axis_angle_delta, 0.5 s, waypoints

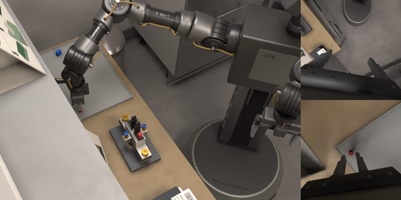R 333 -719 57, 0 0 -100, -91 -42 0, 30. L 457 -20 342, 0 0 -100, 0 100 0, 110. Base. Camera 1225 -267 1502, -56 -11 -82, -25 97 5

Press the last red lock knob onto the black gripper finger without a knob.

right position: 0.0 0.2 -2.8; rotation: -0.44 -0.02 0.90 0.1
left position: 0.0 0.0 0.0
base: 0.0 0.0 0.0
